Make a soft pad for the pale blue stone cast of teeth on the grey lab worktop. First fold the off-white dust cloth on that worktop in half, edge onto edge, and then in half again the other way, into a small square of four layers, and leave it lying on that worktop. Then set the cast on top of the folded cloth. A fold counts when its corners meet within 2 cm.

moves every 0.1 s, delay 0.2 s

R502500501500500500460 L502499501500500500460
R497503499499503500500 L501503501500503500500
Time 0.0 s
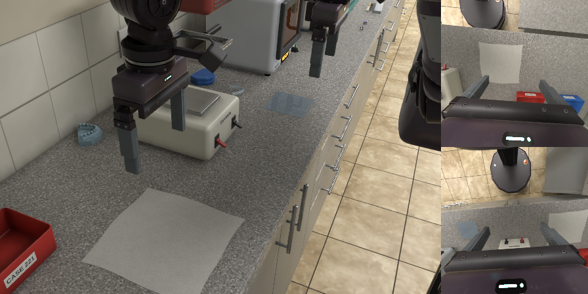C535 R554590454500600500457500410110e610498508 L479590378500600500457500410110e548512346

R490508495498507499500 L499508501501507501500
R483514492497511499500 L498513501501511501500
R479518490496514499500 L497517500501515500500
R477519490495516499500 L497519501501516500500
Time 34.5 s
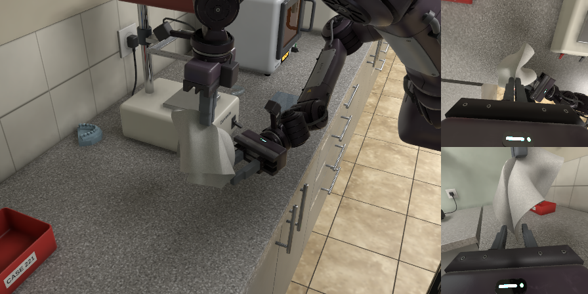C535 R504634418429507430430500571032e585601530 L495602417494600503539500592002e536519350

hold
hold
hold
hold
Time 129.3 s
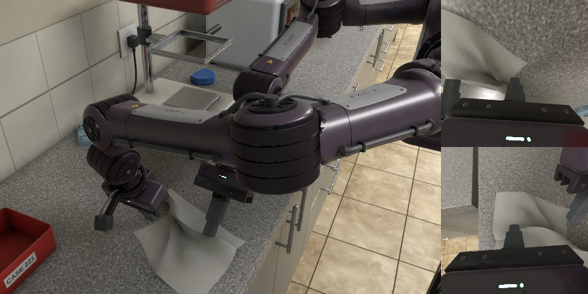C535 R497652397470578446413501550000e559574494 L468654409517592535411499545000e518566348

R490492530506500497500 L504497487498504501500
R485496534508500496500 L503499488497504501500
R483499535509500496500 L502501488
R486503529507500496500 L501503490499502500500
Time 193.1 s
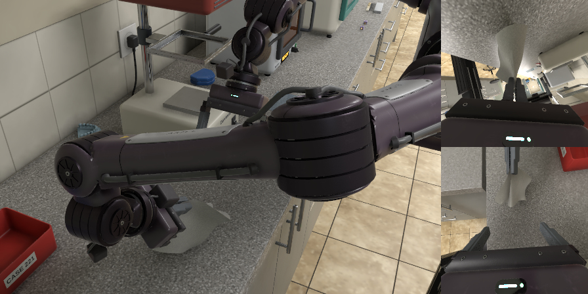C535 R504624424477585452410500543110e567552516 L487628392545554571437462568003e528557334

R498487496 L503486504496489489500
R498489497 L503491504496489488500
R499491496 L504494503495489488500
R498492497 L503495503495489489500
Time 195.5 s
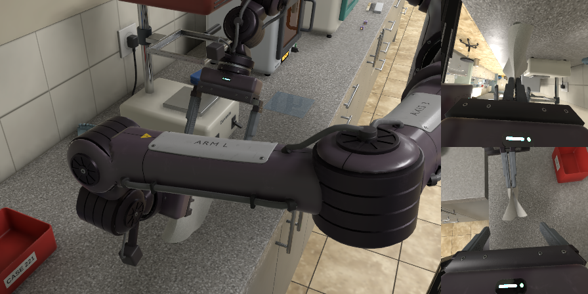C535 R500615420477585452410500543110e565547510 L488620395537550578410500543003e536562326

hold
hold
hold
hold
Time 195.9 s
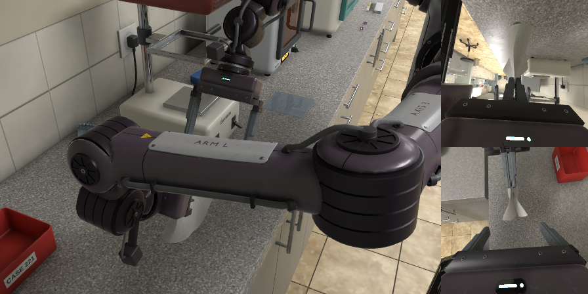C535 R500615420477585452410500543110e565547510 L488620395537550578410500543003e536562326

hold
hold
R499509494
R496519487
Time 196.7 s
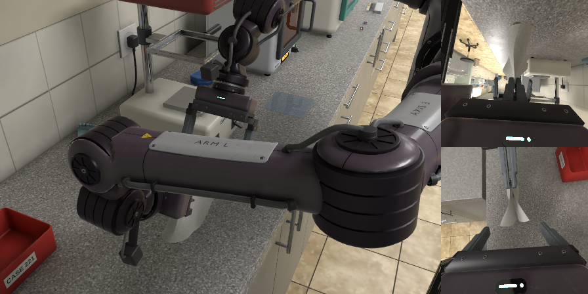C535 R497625413478585453410500543110e562552503 L488620395537549578410500543003e536562326

R495522486
R496517489
R498510494
hold
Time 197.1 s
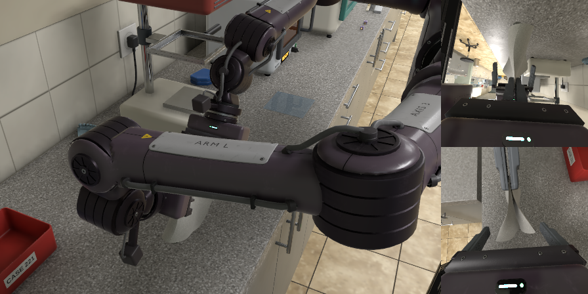C535 R494635407478585453410500543110e559558495 L488620395537550578410500543003e536562326

hold
R502498501500500501493
hold
hold
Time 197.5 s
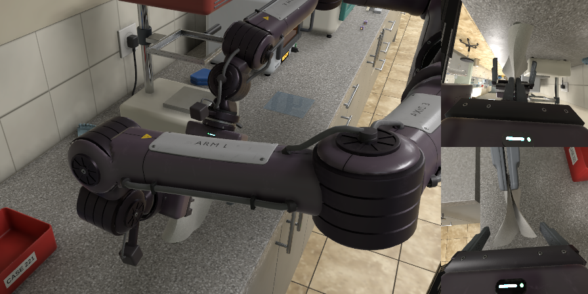C535 R493636406477585453410500543110e559559494 L488620395537550578410500543003e536562326

hold
R502499501500500500493
hold
R502499501500500500493
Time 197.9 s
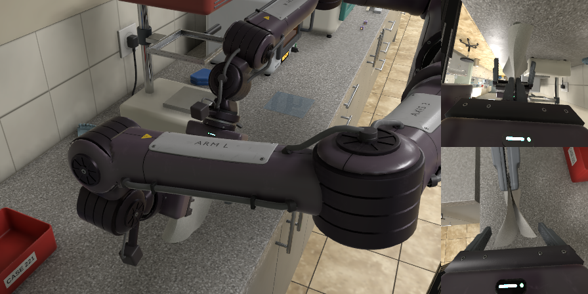C535 R493636406477585453410499543096e559559494 L488620395537549578410500543003e536562326

hold
R502499500500500500493
R502498500
R502496501500500500493
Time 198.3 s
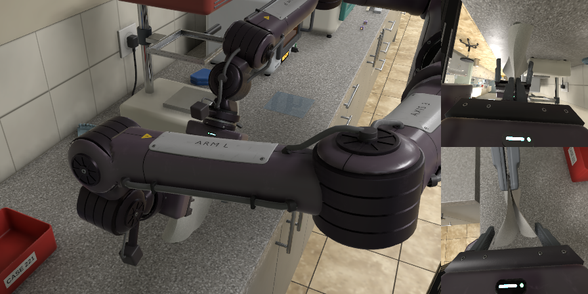C535 R493636406477585453410500543082e559559494 L488620395537550578410500543003e536562326

R502494501
R502492501500500500493
R502492502
R502492502500500500493
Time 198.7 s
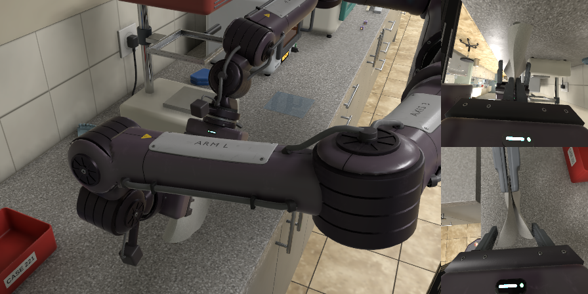C535 R493634406477585453410500543068e559558494 L488620395537550578410500543003e536562326

R502493501
R502494501500500500493
R502496501
R501497501500500500493
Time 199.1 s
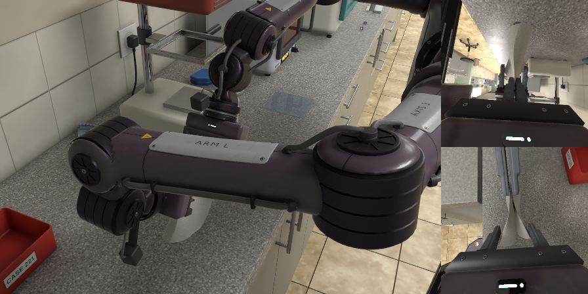C535 R494631407477585453410500543054e560556495 L488620395537550578410500543003e536562326

hold
R502498501500500500493
hold
R502499501499500501493
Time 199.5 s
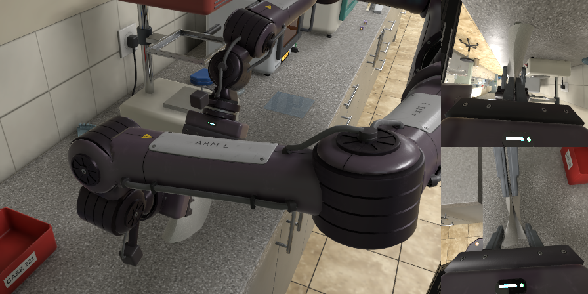C535 R494630407477585453410500543040e560556495 L488620395537550578410500543003e536562326

hold
R502499501500500500493
R502499500
R502499500500500500493
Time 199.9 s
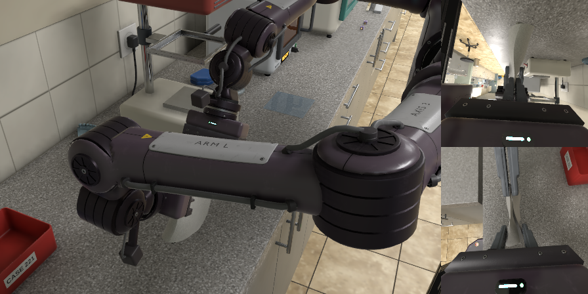C535 R494630407477585452410500543026e560556495 L488620395537550578410500543003e536562326

hold
R501499501500500500493
hold
R502499500500500500496
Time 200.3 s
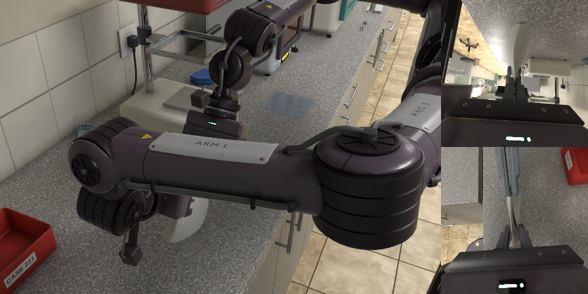C535 R494630407477585452410500543012e560556495 L488620395537550578410500543003e536562326

hold
R502499501500500500497
hold
hold
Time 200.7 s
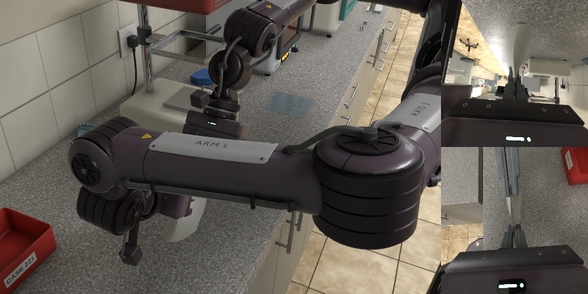C535 R494630407477585453410500543004e560556495 L488620395537550578410500543003e536562326

hold
hold
hold
hold
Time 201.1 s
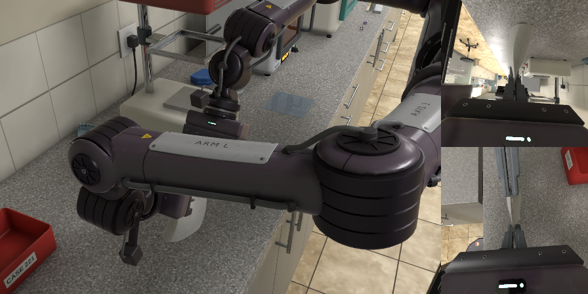C535 R494630407477585453410500543004e560556495 L488620395537550578410500543003e536562326

hold
hold
R490501508502500505500 L492501508502500504500
R478503517504500509500 L481502516504500509500
R468504525506500513500 L473504523505500513500e490499510
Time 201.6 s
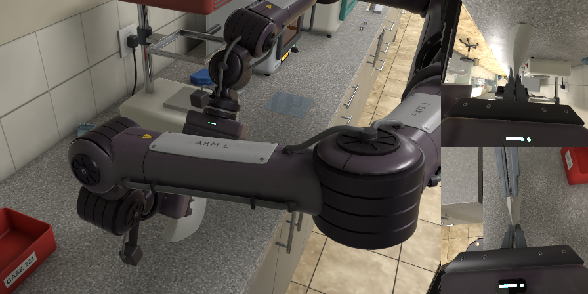C535 R492631408475585454410497543004e560556495 L486620396536549579410497543003e535562326

R463504528507500515500 L468505526507500515500
R462504529507500516500 L468505526508499516500
R467506526508500516500 L472507522508499516500
R483510515508500516500 L488511511508499516500
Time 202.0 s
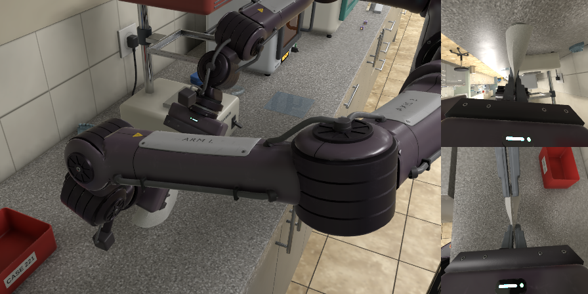C535 R476633419458582462413474542004e560555495 L473623407527548584413474543003e531563331

R500513503507500515500 L505515501507499516500
R514512495505500511500 L516514493506499512500
R520510491503500507500 L522512489504500507500
R522511490 L524511488501500503500
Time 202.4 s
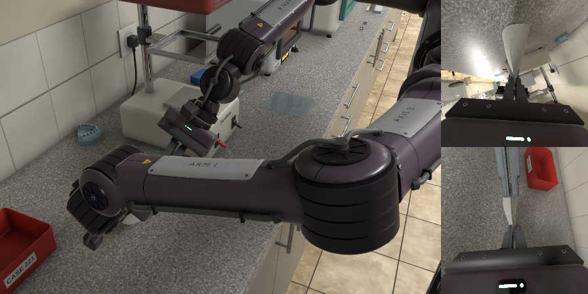C535 R473638422441575470420453538004e560557496 L471629408516544588421452538003e536567326

R523511489500500501500 L523511489
R523511489 L522511489
R522512489 L522511489
R521513489 L521512489
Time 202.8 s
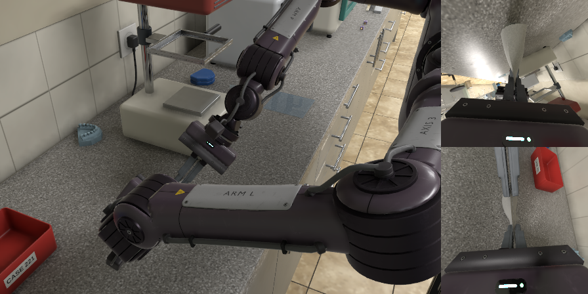C535 R482643417439573471422450537004e560558496 L481634403515543589422450538003e543568320

R520513490e499515498 L520514490
R519514490e498519498 L520514490
R519515491 L519514491
R520514491e499515497 L519514491
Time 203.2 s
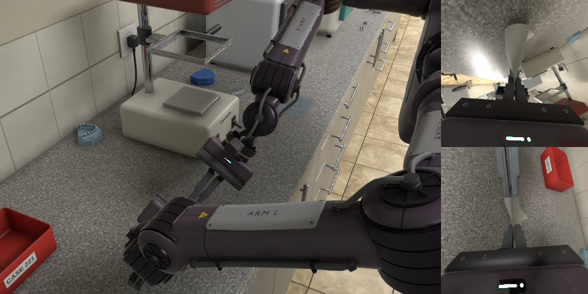C535 R490650412439574471422450537004e559564496 L490640398515543589422450538003e549568317

R520513491e500519499 L519514490
R518513491e500518498 L518513491
R515511493e501517497 L516511493
R510507495e501512497 L509505496
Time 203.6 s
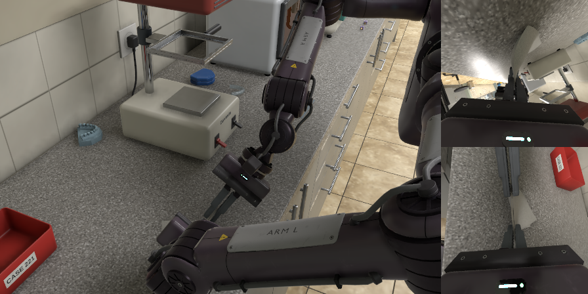C535 R498656408439573471422450537004e559570495 L497647394515543589422450538003e552567315

L504502499
hold
hold
hold
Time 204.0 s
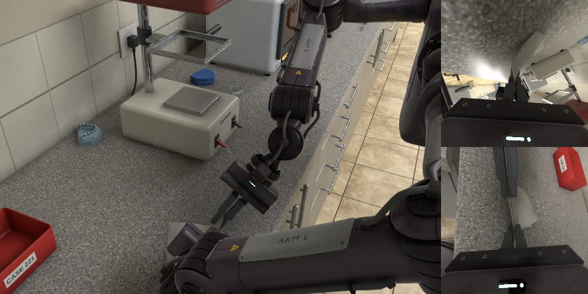C535 R500657407438573471423449537005e560573495 L499648393515543589422450538003e553567315

hold
L500499500
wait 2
L501499500
hold
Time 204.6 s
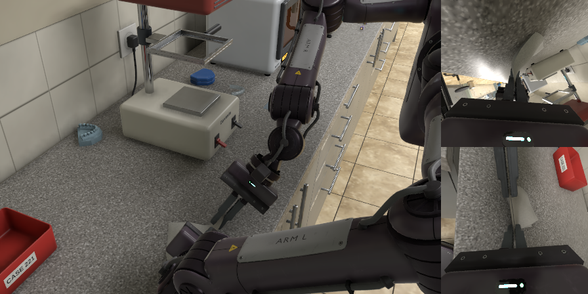C535 R500657407438573471423449537004e560573495 L499648393515543589422450538003e553567315

hold
R505502499500500499520 L504501499500500500521
R506501498 L506503498
R505501498 L505502499
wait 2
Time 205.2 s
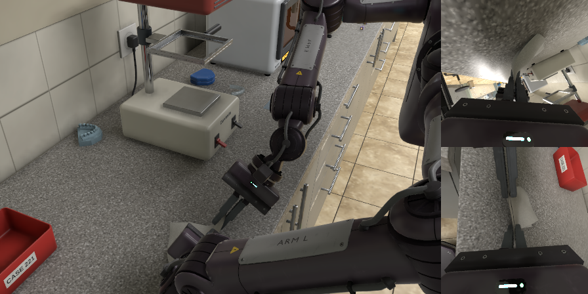C535 R501657406438573472423448537004e559573495 L500649392515543589422450538004e553567315

hold
hold
hold
hold
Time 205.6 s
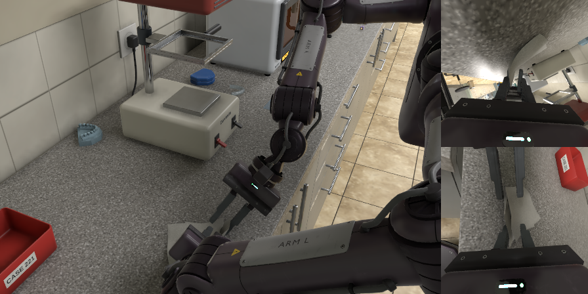C535 R501657406439573471422450537025e560573495 L500649392515543589422450538024e554567315

hold
R507494500 L502495492
R512489500 L502492483500500501493
R514487499 L503490479
R514487500500500500493 L503489480499500500500
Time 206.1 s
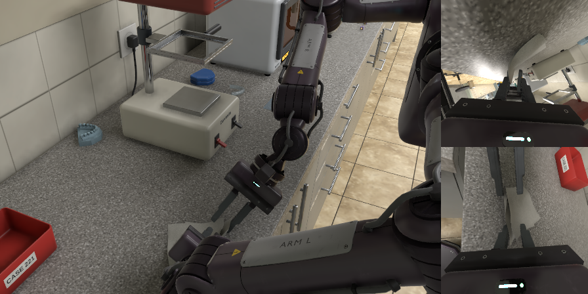C535 R504655406439573471422450537025e560572496 L500648388515543589422450538024e556566314

R513486501499500499500 L501487484495499498500
R512485502498500497500 L499485489491498497493
R511484505498500494500 L497483492487498497500e505501499
R509482507497500492493 L496483494485497496496
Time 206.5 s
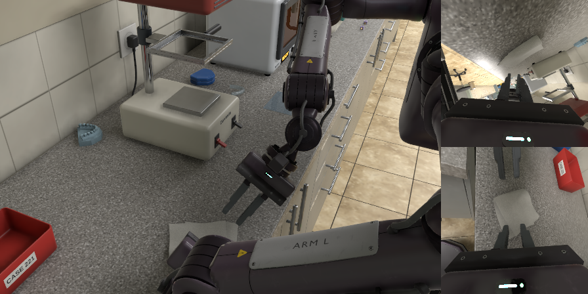C535 R509649406440574470421452538017e560570499 L500643381514549586420454539010e560564312

R505482510496500490500 L492485497484497496500
R502484511495500488496 L488489499484497496497
R497489513495500488500 L483494503484497496500
R492493515495500488497 L480498505484497496500
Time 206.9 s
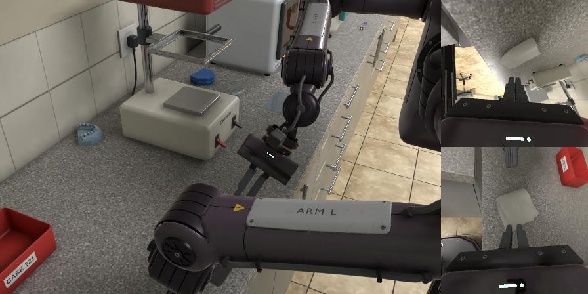C535 R511642410452581465415466541003e561567506 L496636379514567573416469545000e559565312

R490495516495500488500 L478499506484497496500
R490496516495500488500 L478499506484496496500
R490497515495500489500 L479499506484496496500
R491497513496500490500 L480499506485497496500
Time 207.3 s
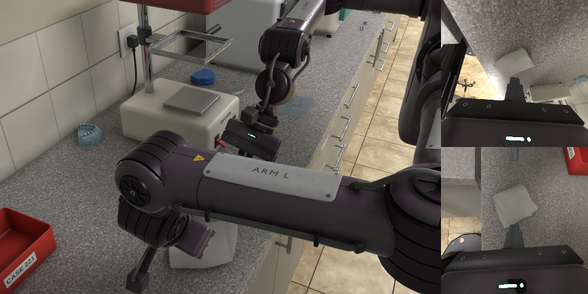C535 R506639417467585459411486542000e563567511 L486636381515582555412486545000e546566318

R493498511497500492500 L484499506488498497500
R495499508498500494500 L490499504491499498500e479489518
R498499505499501497500 L496499500495499499500e489485511
hold
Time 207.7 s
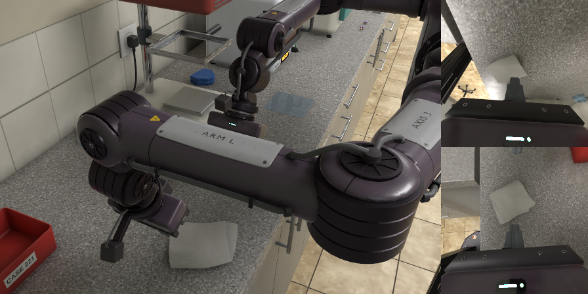C535 R502639422478587455410500543000e563568511 L479636383519590540410499544000e534565327

hold
L502499501
L501500502500501500500
R502501498499505501500 L501501506499505500500
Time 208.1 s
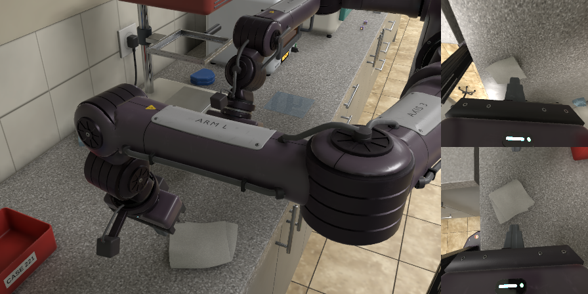C535 R502639422479587455410500544000e563568511 L478636382518590539410500543000e534563328

R504503496499510501500 L502503510499510501500e487496514
R506504494499514502500 L502505514500515501500e483491519
R507504492498516503500 L502505516500517500500e480488523
R507505491498517502500 L502504517500518500500e479488528
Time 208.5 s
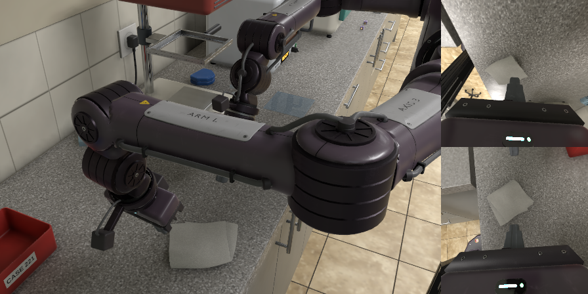C535 R503640420471586457417499555000e564570512 L478638386523591535417500556000e529561332

R506504492499518502500 L502505517500518501500e480488530
R507506491499518502500 L502506517499518501500e481489531
R507506492498518503500 L502506516499518501500e482492532
R507505492498517503500 L502506517500518501500e484496531
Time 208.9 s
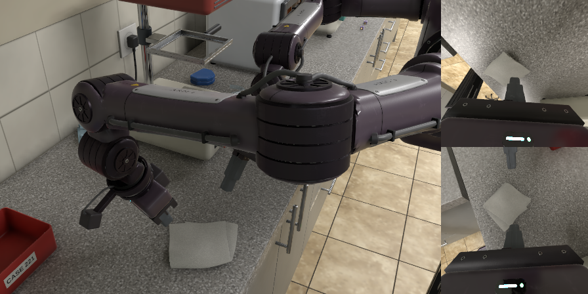C535 R505643416458584465434499575000e563574509 L478640394531591527435500576000e522555344

R507505492499517502500 L503506517500518500500e485494534
R507506491499518502500 L503506517500518500500e486491537
R506506492499518502500 L501505517500518501500
R506506492499518502500 L502507516500517501500
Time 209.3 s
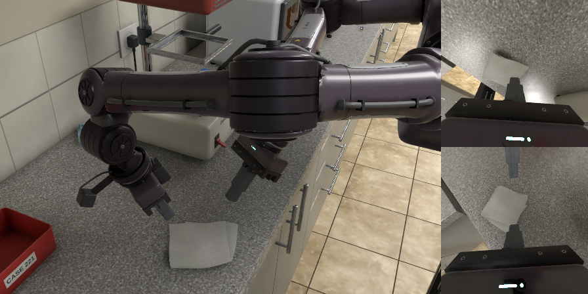C535 R508646412447581476457499590000e562579502 L478644401537591517459500591000e516552357

R506507492499517502500 L504510514500515500500
R504509493499514502500 L505514510499510500500
R502513495499510502500 L505518506499506501500
R499516498500505501500 L505519503
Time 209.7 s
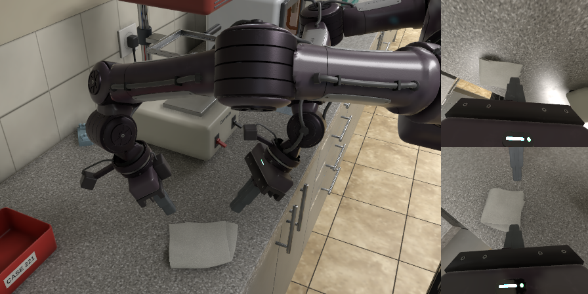C535 R509649409440579488481500598000e561583491 L479648407540591508480500598000e512553368

R497515499 L506517501
R499509500 L505509501
L502502501
R502499501
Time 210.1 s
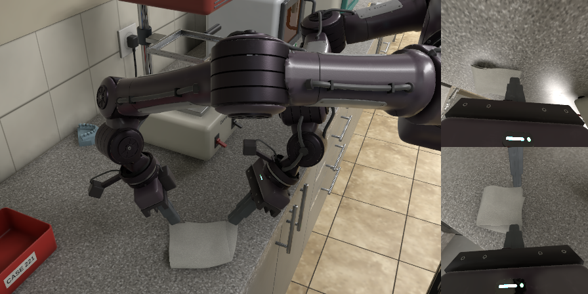C535 R508655408439579491485500599000e561586488 L480656408540592507482500598000e512556368

hold
hold
hold
L502499499
hold
